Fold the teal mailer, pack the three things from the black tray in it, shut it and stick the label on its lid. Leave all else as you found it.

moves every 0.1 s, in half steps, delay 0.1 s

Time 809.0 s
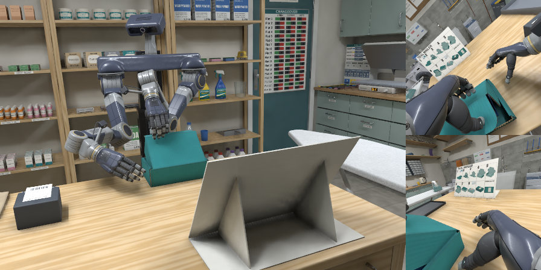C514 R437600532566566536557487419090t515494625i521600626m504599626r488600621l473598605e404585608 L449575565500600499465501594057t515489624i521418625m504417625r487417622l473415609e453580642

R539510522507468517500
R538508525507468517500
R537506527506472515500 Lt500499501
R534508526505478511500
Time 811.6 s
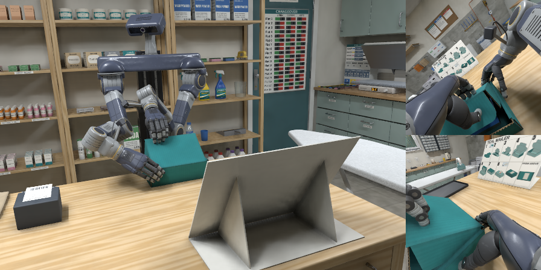C514 R447604543539572558580504440091t515494625i520602625m504599626r488600621l473598605e407578603 L449583567511595472466530589032t516470622i521424625m504423625r487420622l472419609e460595656

Ri501495501 L501522504470500490500t500504501m500499500r500503500l500504500
R500498508 L501520504472500489500t500494499r500499500l500501500
R500498508i502493502 L503518503477500492500t501489498i500502500m500502500
Ri502492502 L502514501486500495500i500502500m500504500r500499500l500499500
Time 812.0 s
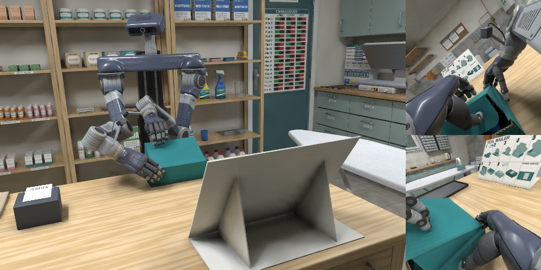C514 R447604544540572557580504440092t515494625i520603624m504599626r488600621l473599605e407579604 L449586567518587454469549581040t515479624i521425625m504423625r487425622l473423609e466602665

Ri502491503 Lr500501500l500501500
Ri502490503
Ri503489503
R502500508 Lt501495499
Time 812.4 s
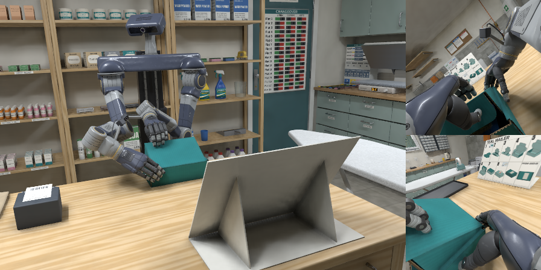C514 R447604544540572557580504440092t515494625i520603625m504599626r488600621l473599605e407579604 L449587567519584449470554579032t515474623i521427625m504426625r487424622l473423609e468603667

Ri503488502 Lt500504502m500499501r500504500l500503500
R502498508500496500500 L501510504t500506502m500501501r500502500l500502500
R502498506500494500500i503488502 L498516509500496500500i500502501m500502501r500503500l500502500
R501498504i502489502 L498520509504496501500t501497500i500501500m500501500r500504500l500504500
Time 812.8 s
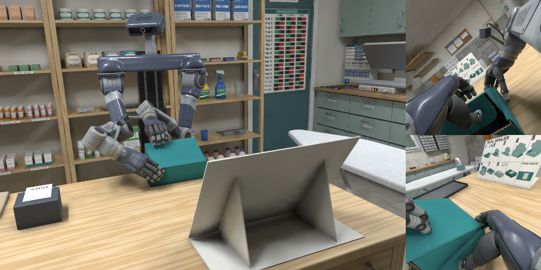C514 R447604543540572557580504440090t515494625i521600625m504599626r488600621l473599605e407579604 L448588567519584449470554579036t515477624i521427625m504426625r488427622l473425609e469603668

R501498502 L500520508507500502500t501491499i500503500
R501500502 L500518506509500504500i500502499m500500499
R501500502 L500516506512500505500t501493499
R502498499 L498514509519500509500t501498500i500499500m500499500r500498500l500498500
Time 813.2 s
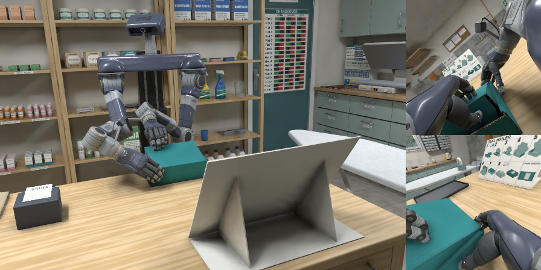C514 R448604543539572558581504441089t515494625i522598626m504599626r488600621l473599605e407578603 L448592569518587454468550581034t515477624i521428625m504427625r488431622l473428609e468604668

R503498497 L497516511528500513500t501502500i500498500m500499500r500495500l500495500
R504498493i501495501 L497512513535500513500t500511500i500490500m500492500r500492500l500489500
R506498490 L497510513535500513500t500506500i500496500m500498500r500494500l500494500e467476472
R505498488i499504500 L499510511535500513500t500512500i500490500m500491500r500489500l500489500
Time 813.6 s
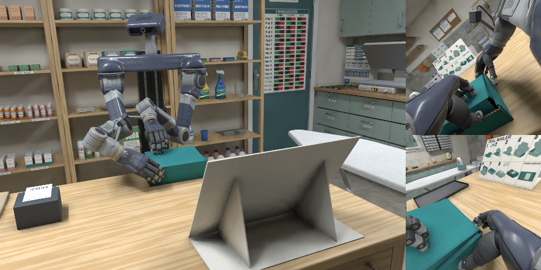C514 R448604542539572558581504441086t515494625i523591627m504599626r488600621l473599605e406576601 L447595572511595472465530589041t515479624i521425625m504422625r487426622l473423610e465601664

R505498488i498507499 L500512506535500513500t500508500m500493500r500491500l500494500
R504498493i498507499 L502512501532500512500m500493500l500496500
R505498496 L502510501528500511500l500498499
Ri500502499 L502512501519500507500i500499500
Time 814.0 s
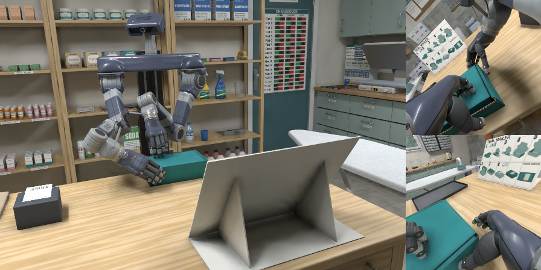C514 R449604539538571558581504442089t515494625i521597626m504599626r488600621l473599605e405573599 L446598574502600497463504593061t515491624i521416625m504414625r487415622l473414610e459595658

L501518504
L501520504
hold
Lm501499501
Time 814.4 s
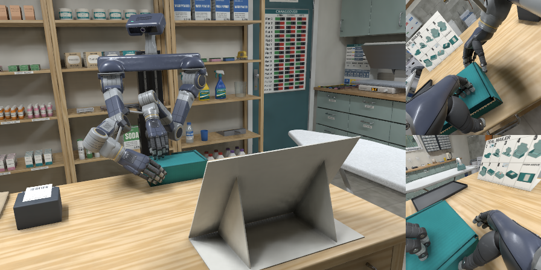C514 R449604539538572558581504442090t515494625i521599625m504599626r488600621l473599605e405572599 L446598574498600502463497593064t515492624i521414625m504412624r487414622l473412609e458593655

Li501500501
Lm501499502
L501520504m501499502
Lm500500502
R500500500
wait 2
R500498500
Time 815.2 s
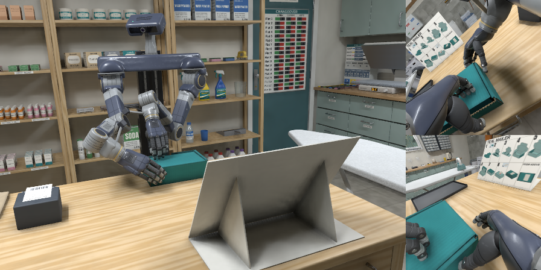C514 R449604539538572558581504442090t515494625i521599625m504599626r488600621l473599605e405572599 L446598574499600502463498593063t515492624i521415626m504414625r487414622l473412609e458594655

hold
R496494495 L501516504i500498500
R490484488 L501508504m500500501
R478468481 L501498502
R465452479 L499486502m500501501
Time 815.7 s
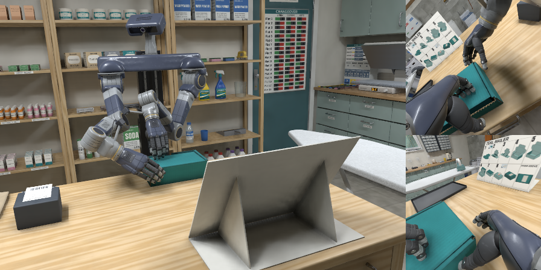C514 R448602537539572558581504442090t515494625i521599625m504599626r488600621l473599605e404570597 L446597574499600503463497593063t515492624i521414626m504413625r487414622l473412609e458593655

R455444481496502499500 L505474505
R451446487487508499500 L518466505i500501500m500501500
R447456490479514500500 L530466504498510501500m500500499
R443468489475518499500 L534466501498526501500m500500499
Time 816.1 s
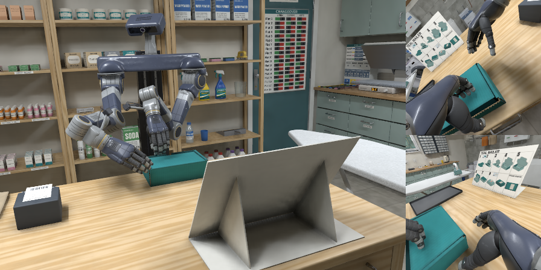C514 R438591531541575552578500438090t515494625i521599625m504599626r488600621l473599605e401566594 L448592574499600505464495593063t515492624i521414626m504414626r487414622l473412609e457591653

R438480486470520498500 L533470499498536501500t500495500i500504500m500505499r500505500l500506500
R434488487468520498500 L534474497498538501500i500504500
R430490488470520498500t500507500i500491500m500492500r500491500l500492503 L538478496498536501500t500495500i500504500m500505500l500506500
R428488489470520498500t500511500i500488500m500489500r500487500l500489504e490526515 L540482495498536501500t500496500i500505500m500505500r500505500l500506500
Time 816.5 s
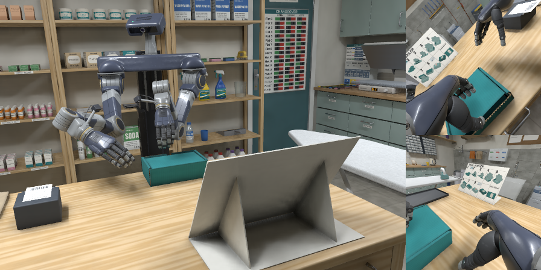C514 R424587527548583527568483429089t515494625i521599625m504599626r488599621l473599605e399575599 L456586573499600504490496599055t515488624i521418626m504419625r487419622l473417609e461591649

R428490489470520498500i500488500m500489500r500487500l500488503 L542486495498536501500t500496500i500505500m500505500r500505500l500506500
R433492490470520498500t500509500i500488500m500488500r500487500l499489500 L541490491498536501500t500496500i500505500m500505500r500505500l500506500
R432492488468520498500t500510500i500488500m500488500r500488500 L540490487498538501500t500496500i500505500m500505500r500506500l500506500
R428494489468520498500t500510500i500488500m500488500r500488500 L540492487498538501500t500496500i500506500m500505500r500506500l500506500
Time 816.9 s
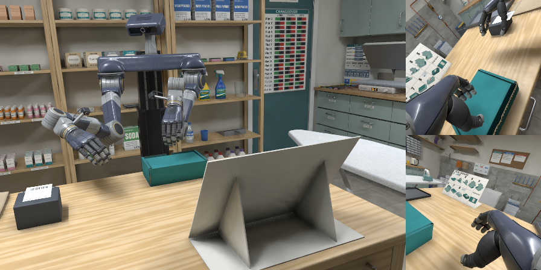C514 R408585523552585499556465425062t515507625i521583625m504584626r488583621l473580611e396581603 L464583571500600502518498598045t515484624i521423626m504424625r487424622l473424609e466590645

R428498489470520498500t500509500i500495500m500494500r500495500l500499499 L540494489498536501500t500496500i500506500m500505500r500506500l500505500
R433498490470520498500t500509500i500495500m500494500r500496500l500496500 L541494491498536501500t500496500i500506500m500505500r500506500l500505500
R434498487470522498500t500505499i500496499m500497499 L543494490498536501500t500495500i500506500m500505500r500506500l500505500
R436498487470522498500t500501500i500498500m500497500 L545494490498536501500t500495500i500506500m500505500r500506500l500505500e527476470
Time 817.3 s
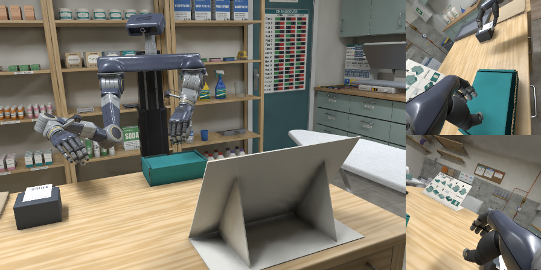C514 R392584518552581471543447427041t515518625i521574625m504574626r488574621l473577609e393586607 L473582568501600501545499589034t515480624i521430626m504431625r487432622l473431609e472587639

R436498487468520498500t500505499i500498500m500498500 L544496488498538501500t500495500i500506500m500505500r500506500l500504500
R433498490468520498500t501514497i500494499m500496499 L540496489498538501500t500495500i500506500m500505500r500506499l500504500
R431498490470522498500t500504500i500498500m500499500 L529496492498528501500t500495500i500506500m500505500r500506499l500504500
R432492488468522498500t500497500i500502500m500501500 L514498498t500495500i500506500m500505500r500506500l500504500
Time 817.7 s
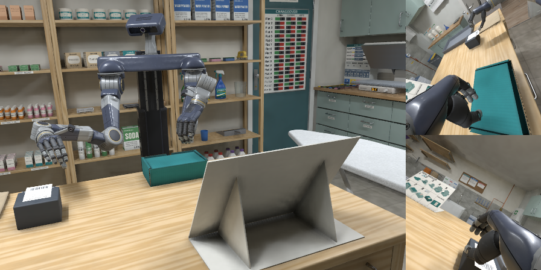C514 R377584514546570446531430436027t516527623i521569625m504570625r488573621l473575609e391590610 L482581565500600500568500574021t515474625i521438626m504437625r487439622l473436609e478582633

R436494487468520498500e498498499 Lt500495500i500506500m500505500l500504500
R438502486470520498500 L501498504500500500500t500495500i500507500m500505500r500505500l499504500
R451522489473520499500 Lt500494500i500507500m500505500r500506500l499504500
R470550496477516500500 Lt500494500i500506499m500505500l500504500
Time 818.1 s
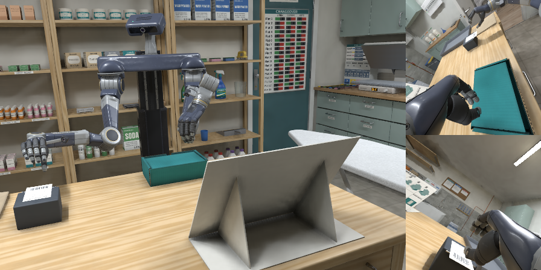C514 R362584509537554425521416450036t515521624i521572625m504572625r488573621l473575609e390590611 L483581565500600500570500572009t515468625i521445626m504443625r487445622l472441609e480581632

R487560499483510498500 Lt500494500m500505500l500505500
R496556501 Lt500494500m500505500
R501536502498502501500 Lt500494500m500503500
R503514503 Lt500496499i500501500m500501500
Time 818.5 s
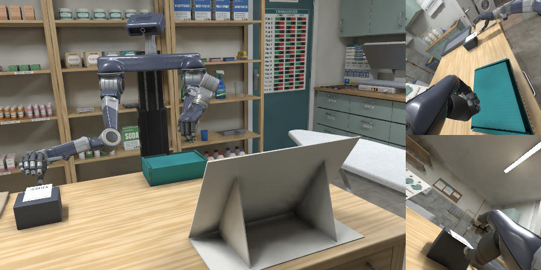C514 R359596508533546418517411457036t515521624i521572625m504572625r488573621l473575609e390592613 L483581565500600500570500572000t515462625i521449625m504449625r487449622l472446609e480581632

Lt501487495i499507497m500503498
Lt502477490i499513495m500506497
Lt504470485i498517492m501508496
hold
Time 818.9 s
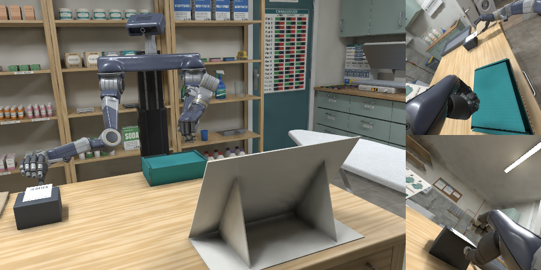C514 R359597508532546417517411457036t515521624i521572625m504572625r488573621l473575609e390592613 L483581565500600500570500572000t515456623i522449626m504451624r487449622l472447609e480581632

Lt504474486
Lm500507496
R503496503
Lt504476487
R501498504
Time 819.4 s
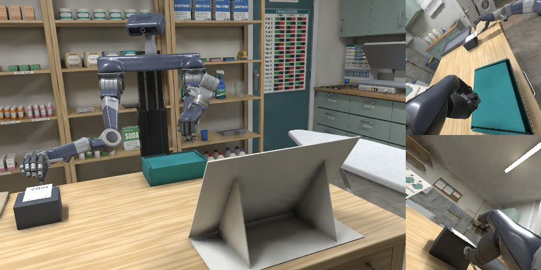C514 R360597509532547418517412457036t515521624i521572625m504572625r488573621l473575609e390593613 L483581565500600500570500572000t515453622i523450626m505451624r487449622l472447609e480581632

hold
R502500499
R507506488
R511512474t500503500i500497500m500497500r500497500l500497500
R514510467i500499500m500499500
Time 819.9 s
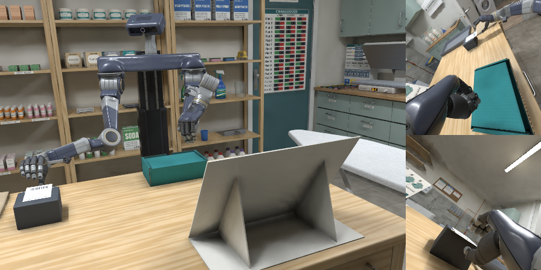C514 R360598506532547418517412457036t515521624i521572625m504572625r488573621l473575609e390592613 L483581565500600500570500572000t515453622i523450626m505451624r487449622l472447609e480581632

R514504469i500498500m500497500l500497500
R511502478t500509500i500496500m500495500r500496500l500495500
R509500487r500496500l500495500
R505498495t500503500i500496500m500495500r500496500l500495500
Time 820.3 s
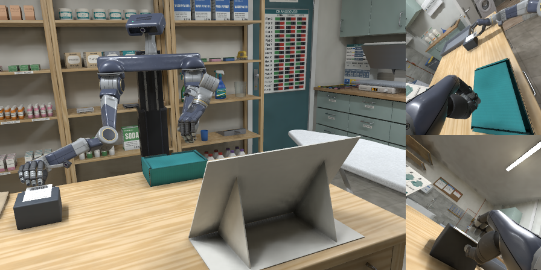C514 R363600500532547418517411457026t515527624i521568625m504568625r488568621l473570609e388589609 L483581565500600500570500572000t515453622i523450626m505451624r487449622l472447609e480581632

Rt500502500i500496500m500495500r500496500l500496500
Rt500501500i500496500r500496500l500497500
Rt500503500i500496500m500495500r500496500l500495500
Ri500496500m500495500r500496500l500495500
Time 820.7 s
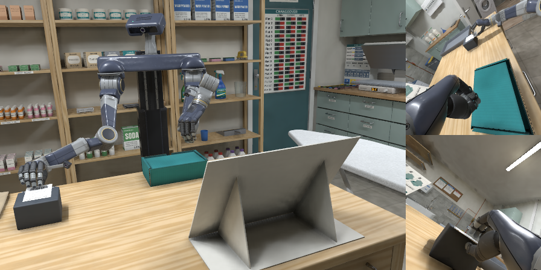C514 R363600499532547418517412457017t515531624i521564625m504562625r488563621l473565609e388588609 L483581565500600500570500572000t515453622i523450626m505451624r487449622l472447609e480581632

Rt500503500i500496500m500495500r500496500l500495500
Rt500503500i500496500m500495500r500496500l500495500
Rt500503500i500496500m500495500r500496500l500495500
Rt500503500i500496500m500495500r500496500l500495500
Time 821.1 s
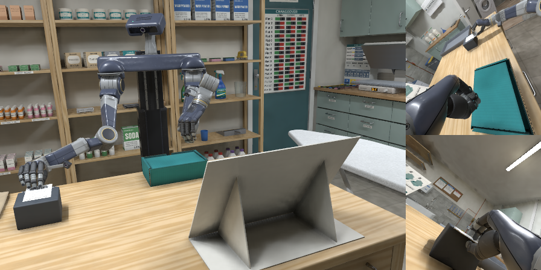C514 R363600499532547418517412457009t515534624i521559625m504556626r488559621l473559609e388588609 L483581565500600500570500572000t515453622i523450626m505451624r487449622l472447609e480581632

Rt500503500i500495500m500500499r500496500l500495500
Rt500504500i500495500m500500499r500495500
Ri500495500r500495500
Rt499504500i500500499
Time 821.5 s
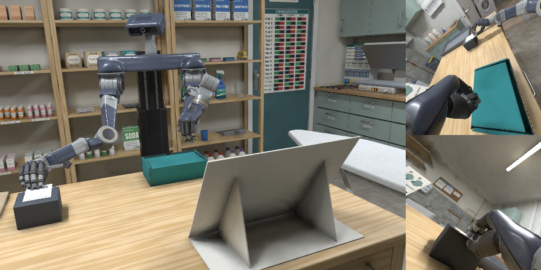C514 R363600499532546418517411457003t516537624i521555626m504556625r488553622l473553609e388588609 L483581565500600500570500572000t515453622i523450626m505451624r487449622l472447609e480581632

Rt500502500i500497499r500499500l500498500
Rt500507497i499495498m500498499r500499499
R501500502502498499500t501512495i499491497m500496498r500498499
Rt501512495i499491496
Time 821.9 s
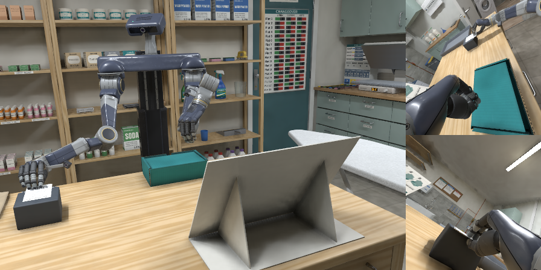C514 R363599499532546418517411457000t515539624i521554626m504555625r488553622l473551609e388588609 L483581565500600500570500572000t515453622i523450626m505451624r487449622l472447609e480581632

Ri499490496
Rr501497499
hold
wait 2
Re489512513
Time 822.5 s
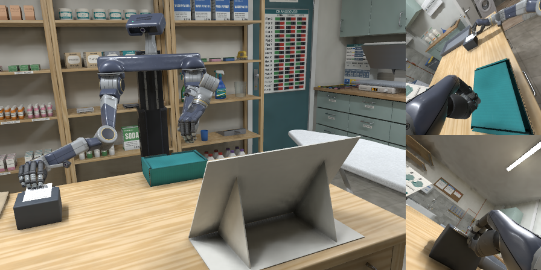C514 R363599499533547418517412457000t515541623i520554625m504555625r488553622l473551609e387588608 L483581565500600500570500572000t515453622i523450626m505451624r487449622l472447609e480581632

Re477520523
Re475520523
Re475516521
R501502502500502500500e473514522
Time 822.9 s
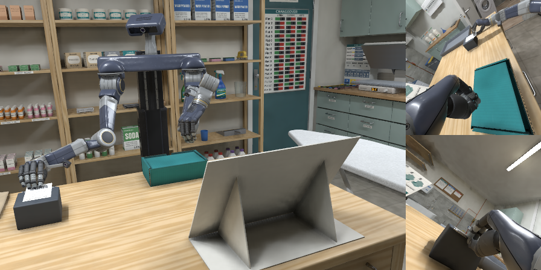C514 R363599499533547418517412457000t515541623i520554625m504555625r488552622l473551609e384591612 L483581565500600500570500572000t515453622i523450626m505451624r487449622l472447609e480581632

Re473512522
Re472510518
Re469508517
Re469506517
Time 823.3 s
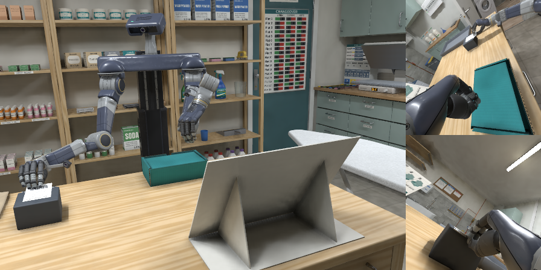C514 R363599499532547418517412457000t515541623i520554625m504554625r488552622l473551609e378594617 L483581565500600500570500572000t515453622i523450626m505451624r487449622l472447609e480580632

Re471506514
Re471504514
Re468502513
Re470498512
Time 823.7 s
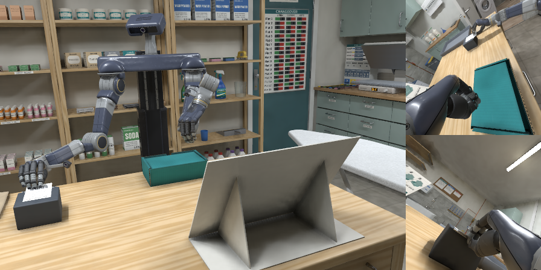C514 R363599499532547418517412457000t515541623i520553625m504554625r488552622l473551609e372596620 L483581565500600500570500572000t515453622i523450626m505451624r487449622l472447609e480581632

Re470498510
Re470496510
Re469494509
R501500504e471494508
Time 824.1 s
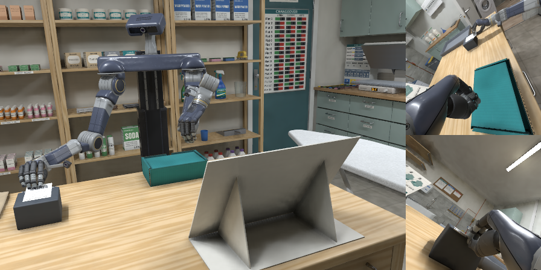C514 R363599499532547418517411457000t515541623i520553625m504554625r488552622l473551609e365596623 L483581565500600500570500572000t515453622i523450626m505451624r487449622l472447609e480581632

R498492509e484500509
R497478511t502509497r500497498e494502508
R496460516
R495442518
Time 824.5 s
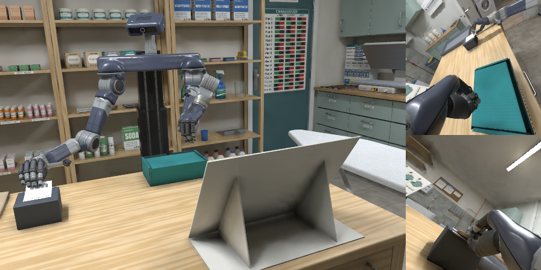C514 R363597500532547418517412456000t515541623i520552625m504554624r488551621l473551609e361595625 L483581564500600500570500572000t515453622i523450626m505451624r487449622l472447609e480580632

R499420513i500493497r500501501
R505404511498500499500
R527410524
R553428541496500499500e492512531
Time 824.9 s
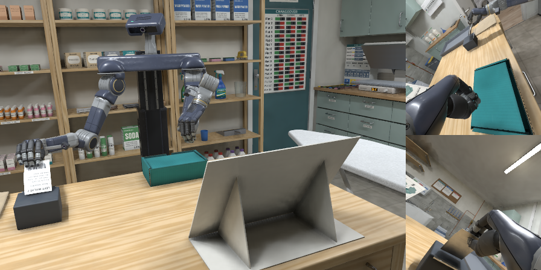C514 R363579503532546417516411457000t515541623i520552625m504554624r488551621l473551609e358595628 L483581565500600500570500572000t515453622i523450626m505451624r487449622l472447609e480580632

R573456553e507524542
R582482556496500499500e525532545
R586498557e536532546
R586502555498500499500e540530547
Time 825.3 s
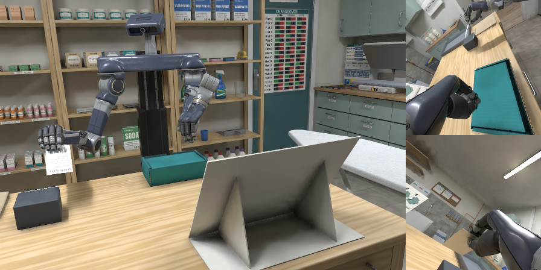C514 R379572514532544416516410459000t515541623i521552625m504554624r488551621l473551609e359600637 L483581565500600500570500572000t515453622i523450626m505451624r487449622l472447609e480581632

R591500558495500497500e544526546
R593500559
R591502560496498499500
R589502558496498499500
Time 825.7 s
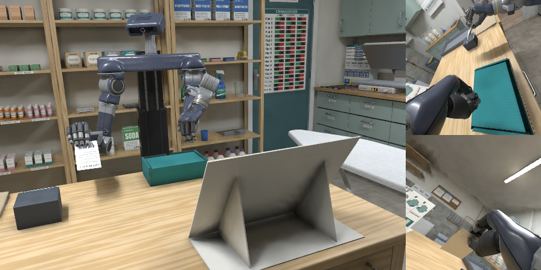C514 R398572526532541415515409461000t515541623i521552625m504554624r488551621l473551609e369606648 L483581565500600500570500572000t515453622i523450626m505451624r487449622l472447609e480580632

R586502557498500499500
R584502556498500499500
R584502556496500499500
R583504554
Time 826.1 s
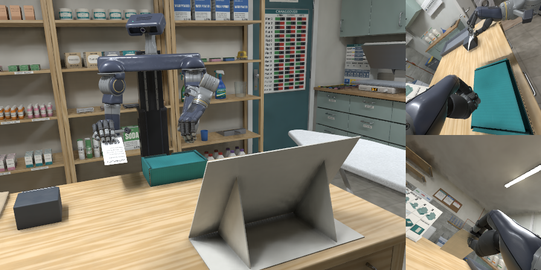C514 R417573539533539414514408464000t515541623i521552625m504554624r488551621l473551609e381609659 L483581565500600500570500572000t515453622i523450626m505451624r487449622l472447609e480580632

R575502548498500499500
R565500540
R561502539498500499500
R571504545498500499500
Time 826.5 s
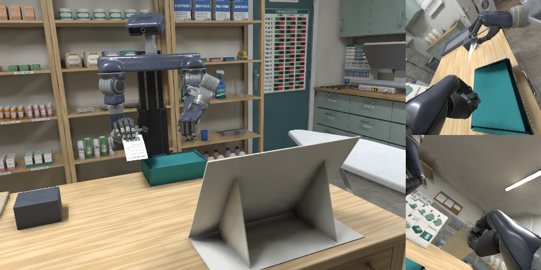C514 R433574548533537413513407466000t515541623i521552625m504554624r488551621l473551609e387609668 L483581565500600500570500572000t515453622i523450626m505451624r487449622l472447609e480580632

R581504554498500499500
R584498558496500499500
R587502561e553480550
R577514553
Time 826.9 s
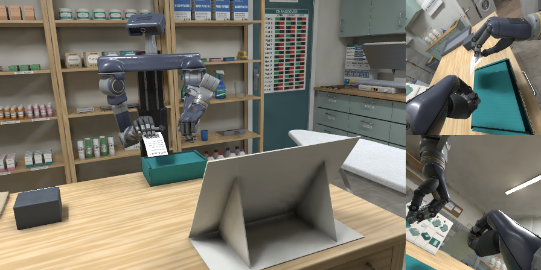C514 R450574560533535412512406468000t515541623i521552625m504554624r488551621l473551609e397607678 L483581565500600500570500572000t515453622i523450626m505451624r487449622l472447609e480580632

R564524544
R537520527
R511508509
hold
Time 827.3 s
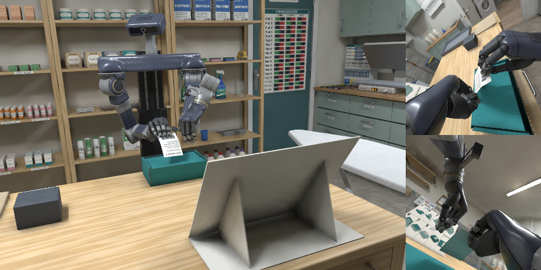C514 R462578568533534412512406468000t515541623i521552625m504554624r488551621l473551609e404603686 L483581565500600500570500572000t515453622i523450626m505451624r487449622l472447609e480580632

hold
R499498502
hold
R499508498
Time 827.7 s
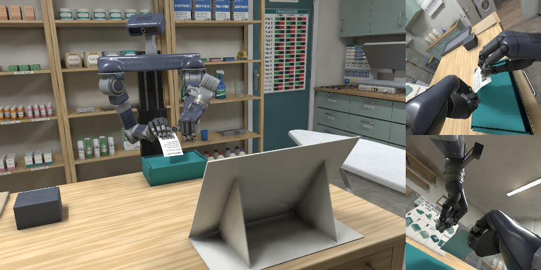C514 R462578567533535412512406468000t515541623i521552625m504554624r488551621l473551609e404603686 L483581565500600500570500572000t515453622i523450626m505451624r487449622l472447609e480580632

R497528490
R497536490
R497532497
R497526505 L490504492
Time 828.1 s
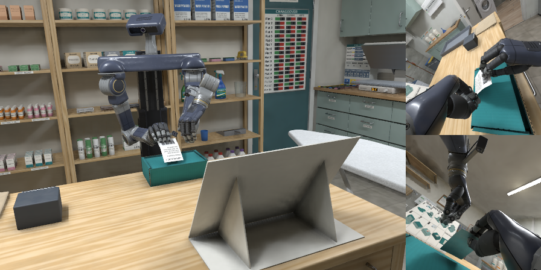C514 R461584566533534412512406468000t515541623i521552625m504554624r488551621l473551609e401605684 L483581565500600500570500572000t515453622i523450626m505451624r487449622l472447609e480581632

R495524512t500509497i500494498r500499500 L471514479
R492524515500502500500 L460522468
R494522514502502501500 L457522466
R497522511505500503500 L458524474
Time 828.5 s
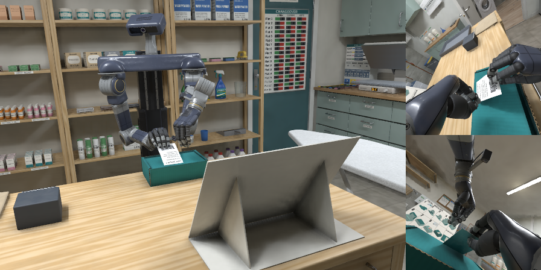C514 R460589568533535412512406468000t515542623i521552625m504554624r488550621l473551609e397605684 L477585559500600500570500572000t515453622i523450626m505451624r487449622l472447609e478580632

R496520509507500502500 L463532485
R496514509507500502500 L462536492
L463534496
L470530498
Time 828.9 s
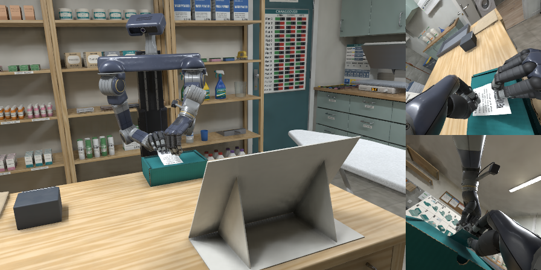C514 R460593569532539414514408463000t515542623i521552625m504554624r488550621l473551609e397604687 L468592555500600500570500572000t515453622i523450626m505451624r487449622l472447609e476582633

L485528500
L496524501
L499520502
L499518504
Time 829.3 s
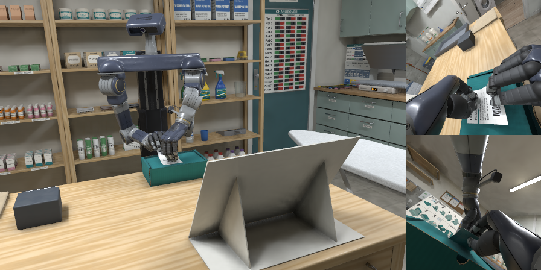C514 R460593569532539414514408463000t515542623i521552625m504554624r488550621l473551609e397604688 L465597555500600499570500572000t515453622i523450625m505451624r487449622l472447609e474584636

L500516506
L500516506
hold
hold
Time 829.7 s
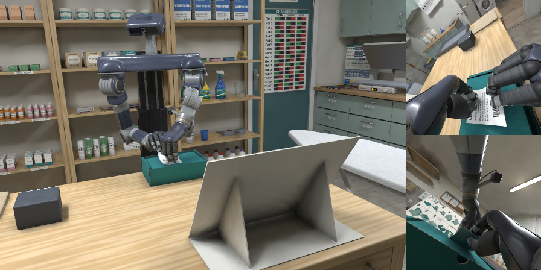C514 R460593569532539414514408463000t515542623i521552625m504554624r488550621l473551609e397604687 L465597555500600499570501572000t514453622i523451625m505451624r487449622l472447609e474584636

hold
hold
R498500499
hold
Rt501508497i499492497r500499500l500499500
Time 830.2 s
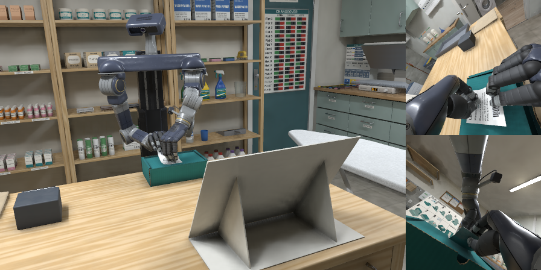C514 R460593569532539414514408463000t515542623i521552625m504554624r488550621l473551609e397604687 L465597555499600499569501572000t514453622i523451625m505451624r487449622l472447609e474584636

hold
hold
R501496496t501506498i500494498m500498500 L499518504
R502492493t500502499i500498499m500499500 L499520504
